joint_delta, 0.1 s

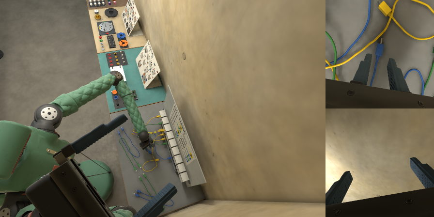R joints 113 1 0 83 42 -102 31, 634 -121 2211, 77 64 0, 59 -72 -36, 110. L joints 63 54 -99 110 57 -48 15, 668 216 913, 21 -27 -94, -77 -63 0, 31. Torso joints 931. Base. Camera 636 -172 2463, 9 45 -89, 100 -1 10

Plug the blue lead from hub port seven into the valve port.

R500500500500500500499500 L489484500477496509497493 B500500500
